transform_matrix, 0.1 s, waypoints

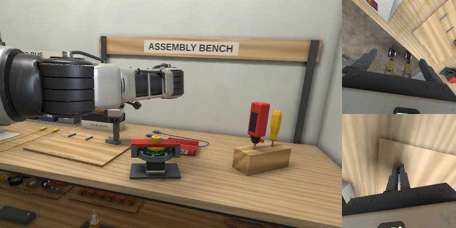R 497 -306 891, 0 0 -100, -99 15 0, 8. L 455 98 1138, 0 0 -100, 0 -100 0, 110. Base. Camera -356 -295 1176, 94 -26 -22, -25 -97 5
right matrix: -0.148 -0.989 0.004 0.497 -0.989 0.148 0.002 -0.306 -0.003 -0.004 -1.000 0.891; gripper: 0.008
left matrix: 1.000 0.000 0.000 0.455 0.000 -1.000 0.000 0.098 0.000 0.000 -1.000 1.138; gripper: 0.110
base: 0.000 0.000 0.000

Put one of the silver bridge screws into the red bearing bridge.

right matrix: -0.148 -0.989 -0.001 0.497 -0.989 0.148 -0.011 -0.306 0.011 -0.001 -1.000 0.891; gripper: 0.000
left matrix: 1.000 0.000 0.000 0.455 0.000 -1.000 0.000 0.099 0.000 0.000 -1.000 1.138
